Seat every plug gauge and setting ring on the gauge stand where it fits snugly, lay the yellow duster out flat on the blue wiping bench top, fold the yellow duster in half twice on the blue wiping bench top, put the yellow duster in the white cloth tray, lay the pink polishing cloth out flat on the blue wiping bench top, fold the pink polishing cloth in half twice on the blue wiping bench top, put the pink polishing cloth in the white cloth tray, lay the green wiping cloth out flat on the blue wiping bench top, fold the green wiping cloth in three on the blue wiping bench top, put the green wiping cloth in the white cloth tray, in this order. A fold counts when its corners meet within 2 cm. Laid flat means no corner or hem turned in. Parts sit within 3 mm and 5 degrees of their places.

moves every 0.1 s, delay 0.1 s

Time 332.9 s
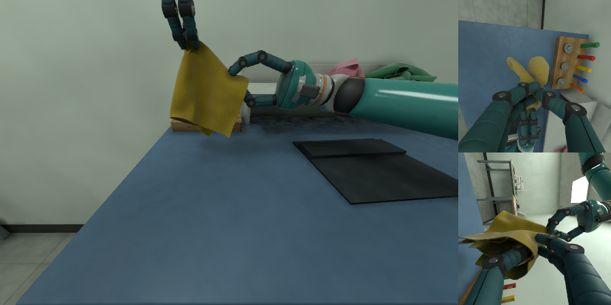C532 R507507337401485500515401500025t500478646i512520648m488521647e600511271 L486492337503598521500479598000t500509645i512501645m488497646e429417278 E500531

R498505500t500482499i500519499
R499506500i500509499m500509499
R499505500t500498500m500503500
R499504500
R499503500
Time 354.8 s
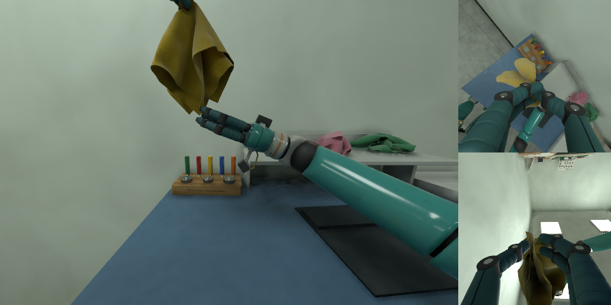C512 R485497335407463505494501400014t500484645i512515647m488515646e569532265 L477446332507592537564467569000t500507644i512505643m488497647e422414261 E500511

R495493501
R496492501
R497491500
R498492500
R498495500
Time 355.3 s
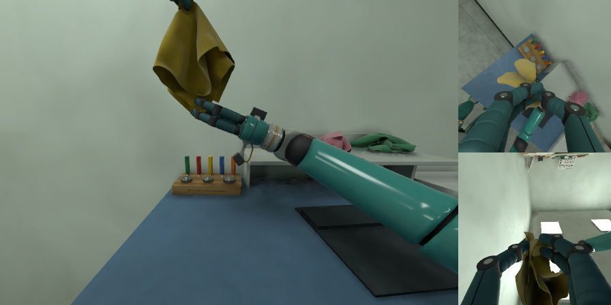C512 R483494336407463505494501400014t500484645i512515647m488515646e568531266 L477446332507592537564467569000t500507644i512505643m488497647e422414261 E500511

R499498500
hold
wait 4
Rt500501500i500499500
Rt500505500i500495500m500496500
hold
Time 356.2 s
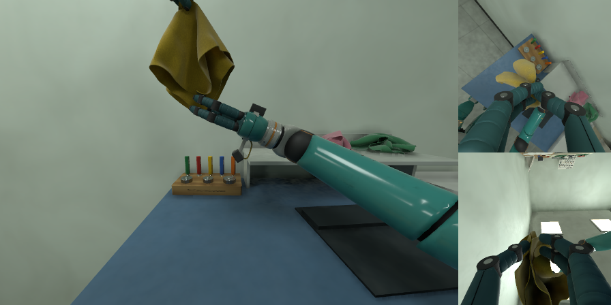C512 R483492336407463505494501400013t500485645i512515647m488515646e568531267 L477446332507592537564467569000t500507644i512505643m488497647e422414261 E500511

Rt500505500i500495500m500495500
Rt500505500i500495500m500495500
Rt500505500i500495500m500495500
Rt500505500i500495500m500495500
Rt500505500i500495500m500495500
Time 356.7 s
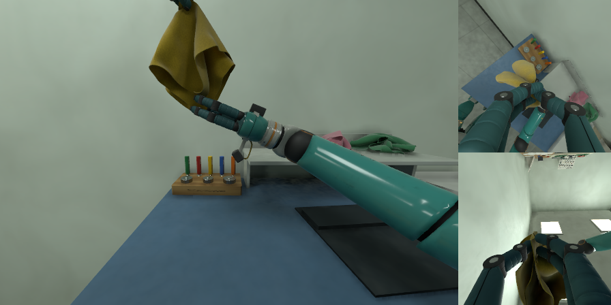C512 R483492336407463505494501400000t500492645i512508647m488509647e568531267 L477446332507592537564467569000t500507644i512505643m488497647e422414261 E500511

Rt500505500i500494500m500495500
Rt500506499i500494499m500494499
Rt500505498i500495498m500495498
Rt500512494i500490495m500490495
Rt500518491i500486493m500486493
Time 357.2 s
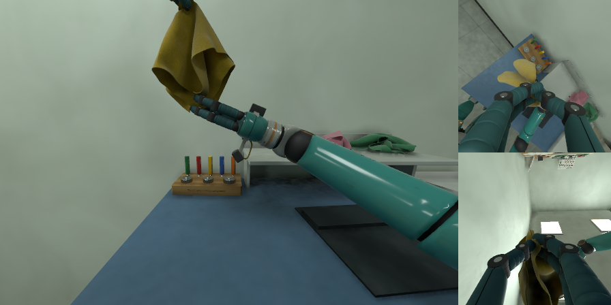C512 R483492336407463505494501400000t500494647i512505648m488506648e568531267 L477446332507592537564467569000t500507644i512505643m488497647e422414261 E500511

Rt500519490i500485493m500485493
hold
hold
hold
hold
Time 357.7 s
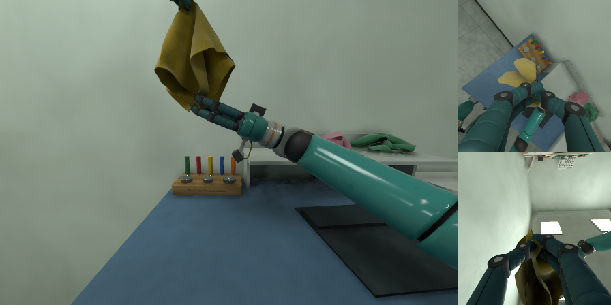C512 R483492336407463505494501400000t500495646i512503647m488506647e568531267 L477446332507592537564467569000t500507644i512505643m488497647e422414261 E500511

hold
hold
hold
hold
hold
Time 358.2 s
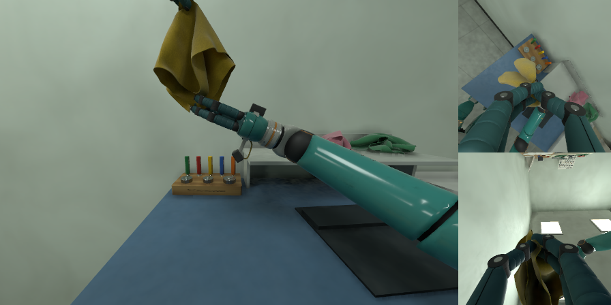C512 R483492336407463505494501400000t500495646i512503647m488506647e568531267 L477446332507592537564467569000t500507644i512505643m488497647e422414261 E500511

hold
hold
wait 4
R505498499499500499500 L500501500500499500500
R510497498499500497500 L499503501499498499500
R518496498500500493500 L499505501499497498500
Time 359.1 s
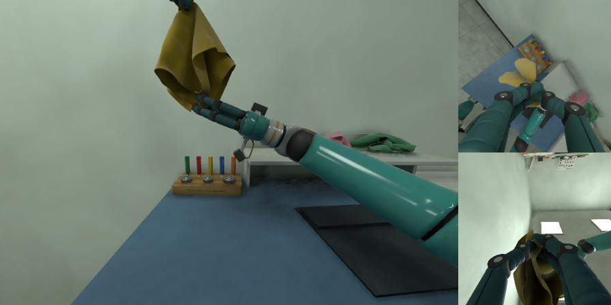C512 R484492335407464506494500400000t500495646i512503647m488506647e569530267 L477446332507592537564467570000t500507644i512505643m488497647e422414261 E500511

R524495499500500491500 L499507501498496498500
R528493498500500490500 L499507501498495498500e499499499
R530492497500500489500 L498508501498494497500
R529489497500500487500 L498507499498494496500
R526485498501500485500 L497507499498494496500
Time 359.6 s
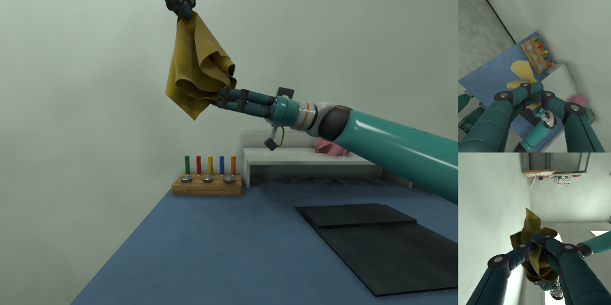C512 R499488334401484506494501400000t500495646i512503647m488506647e589521267 L477450333509593535555466577000t500507644i512505643m488497647e420414261 E500511

R522484498502500484500 L497508500497495496500
R519484499503501484500 L498508500497495496500
R515484498503501483500 L499507500498495496500
R513483498503500483500 L499506500498496496500
R512484498504500483500 L498507500498496496500
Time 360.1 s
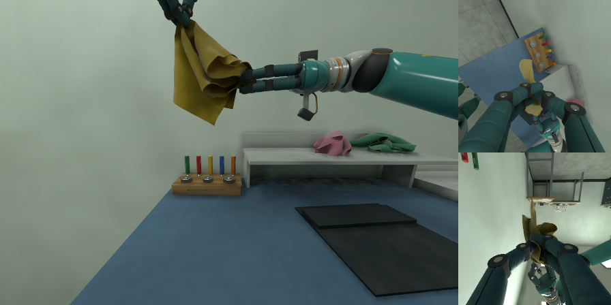C512 R508481333401511507493507400000t500495646i512503647m488506647e600506270 L476453333512594532546466582000t500507644i512505643m488497647e418415261 E500511

R511484499504501483500 L498507500498496496500
R510484498504501484500 L498507499498495496500
R509483496504501484500 L498506499498495496500
R508483496504502483500i500488494 L498507500497495496500
R505483497504503483500 L498507500497496496500
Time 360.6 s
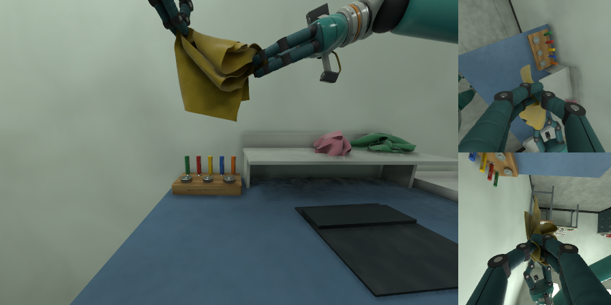C512 R514472332410543512495517402000t500495646i512502647m488505647e606483272 L475458332517594529535467588000t500507644i512505643m488497647e415418262 E500511

R502482497504503484500 L499507500497496495500
R500481497504503484500 L499507499498495494500
R498480497504504484500 L499507498497494494500
R496480497504504484500 L499507497497494495500
R495480497505504484500 L500507498497495494500
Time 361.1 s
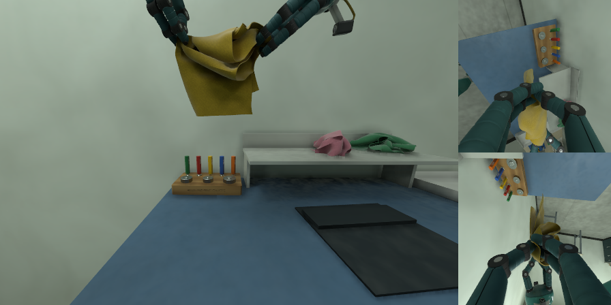C512 R515462330428566521495526404000t500495646i512502647m488505647e602464274 L474461332524594526523469592000t500507644i512505643m488497647e411420262 E500511

R495480497505505484500 L499507499497495494500
R494481497504505484500 L498507499497495494500
R493481496504504484500 L499507499497495494500
R493481496505504484500 L499506499497495494500
R494481497505504484500 L498506499497495494500
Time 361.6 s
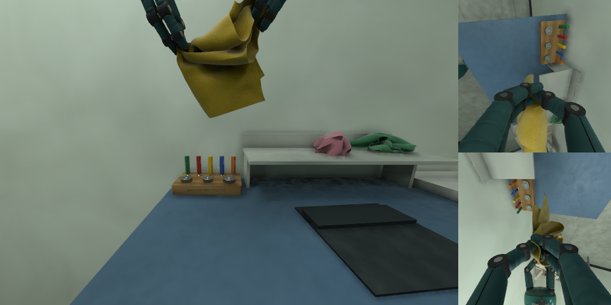C512 R512452329452581533497536407000t500495646i512502647m488505648e592447276 L474465331532592524510472595000t500507644i512505643m488497646e407422262 E500511

R495481497505505485500 L498507499497495495500
R495482497504504486500 L499507500497495495500
R496486497503503489500 L499505499498496496500
R498491499502502492500 L499504499499497497500
R499495500502501496500
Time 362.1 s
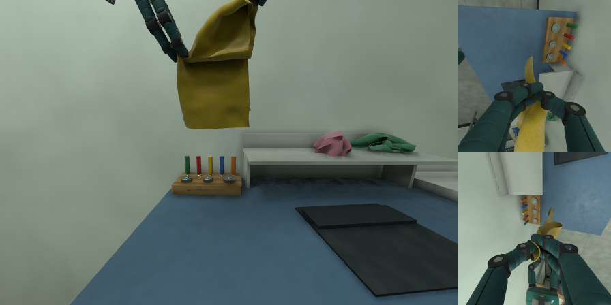C512 R511445328472587540499542409000t500495646i512502646m488506648e582437276 L474468331537590523501475597000t500507644i512505643m488497646e404424262 E500511

R500498500
hold
hold
L500500500
hold
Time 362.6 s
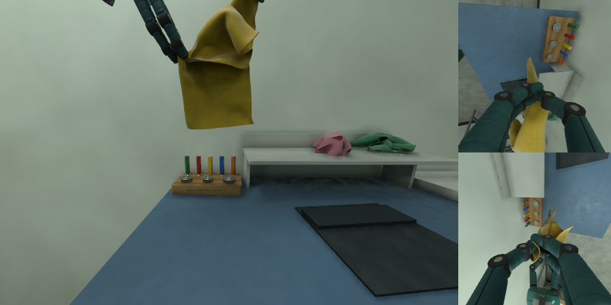C512 R511444328474587542500543410000t500495646i512502646m488506648e581435275 L474468330538590523500475597000t500507644i512505643m488497646e403424261 E500511

hold
hold
hold
hold
hold
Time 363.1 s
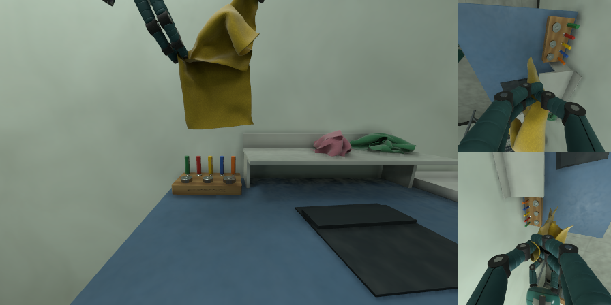C512 R511444328474587542500543410000t500495646i512502646m488505648e581435275 L474468330538590523500475597000t500507644i512505643m488497646e403424261 E500511

hold
hold
hold
hold
hold
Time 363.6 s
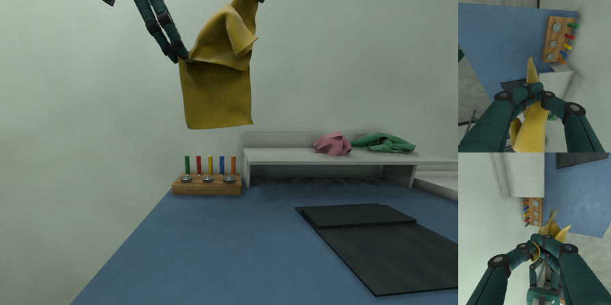C512 R511444328474587542500543410000t500495646i512502646m488505648e581435275 L474468330538590523500475597000t500507644i512505643m488497646e403424261 E500511

hold
hold
hold
hold
hold
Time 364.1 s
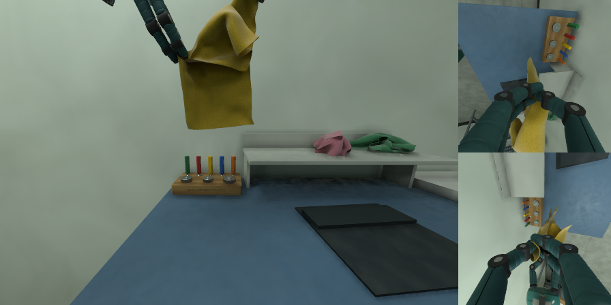C512 R511444328474587542500543410000t500495646i512502646m488505648e581435275 L474468330538590523500475597000t500507644i512505643m488497646e403424261 E500511

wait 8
Lt500489495i500504498m500511495
Lt500498498i500494501m500501498
Lt500511501i500482503m500487500
Lt500518501i500477502m500480500
Lt500519502i500481502m500480501
Lt500510500i500485501m500488500
Lt500504500i500491501m500495500
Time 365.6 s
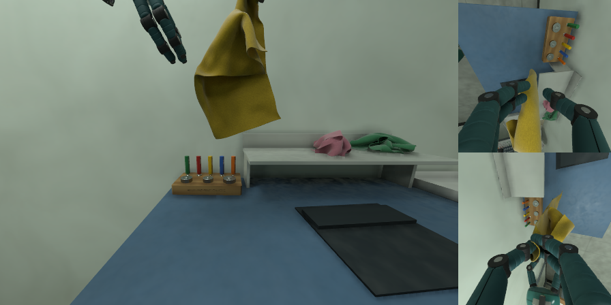C512 R511444328474587542500543410000t500495646i512502646m488505648e581435275 L474468330538590523500475597028t500525645i512482646m488477647e403424261 E500511

Lm500499500
hold
hold
L499501500500500499500
L495503499499501497500
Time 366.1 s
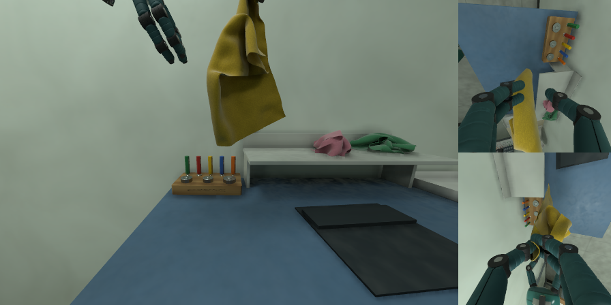C512 R511444328474587542500543410000t500495646i512502646m488505648e581435275 L474468330538590523500475597032t500525645i512477647m488476647e403424261 E500511

L490506498498502493500
L487511499497502489500
L486516499496502485500
L490520499496503483500
L494523499496503483500e479524498
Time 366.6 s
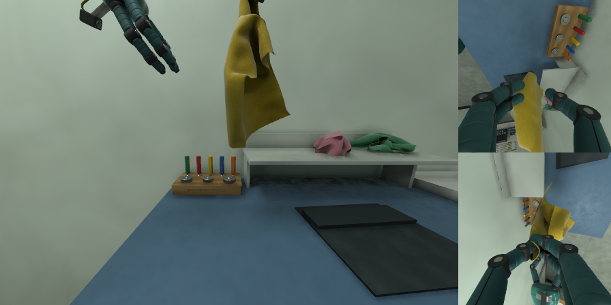C512 R511444328474587542500543410000t500495646i512502646m488505648e581435275 L468474330554582517499480598032t500525645i512477647m488476647e394431260 E500511

L497526500496502483500
L500526500496502483500
L501527500496502483500
L500527500496502483500
L500527500496502483500
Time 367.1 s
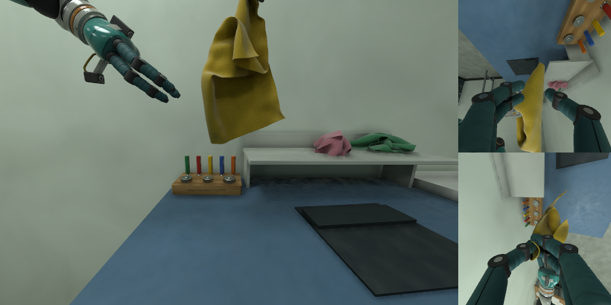C512 R511444328474587542500543410000t500495646i512502646m488505648e581435275 L468488329580560508498489599032t500525645i512477647m488476647e383449261 E500511

L501527500496502483500
L502526500496501483500
L501526500496501483500
L500526500496502484500
L500526500496502485500
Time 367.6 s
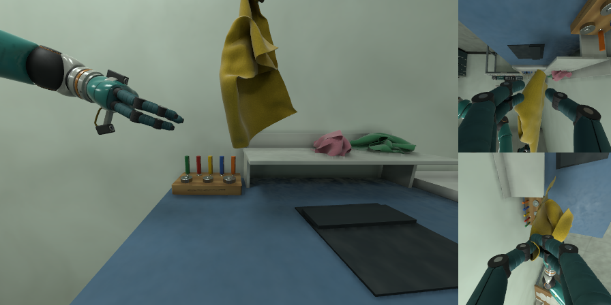C512 R511444328474587542500543410000t500495646i512502646m488505648e581435275 L469500329593535502499496600032t500525645i512477647m488476647e380464262 E500511

L500519500497501488500
L500512500498500492500
L500505500
L501502500500500499500
hold
